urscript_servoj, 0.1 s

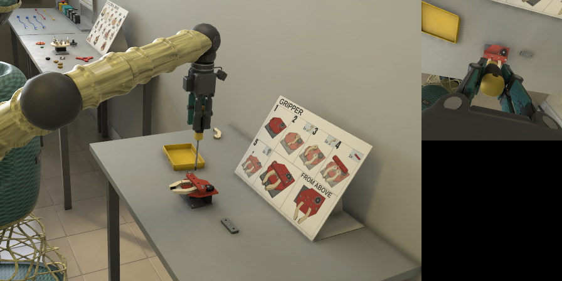R joints 132 40 69 97 -58 -95 -146, 704 -167 254, 0 0 -100, 32 -95 0, 31. Torso joints 405. Base. Camera 626 -1440 769, 8 91 -41, 100 -6 7
servoj([2.3125, 0.6918, 1.2083, 1.6899, -1.0041, -1.6500, -2.5516])
rq_move(185)
set_torso([0.405])
set_base([0.000, 0.000, 0.0000])

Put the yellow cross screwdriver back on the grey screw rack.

servoj([2.3370, 0.6972, 1.1217, 1.6016, -0.9958, -1.6609, -2.2777])
rq_move(253)
set_base([0.000, 0.000, -0.0002])
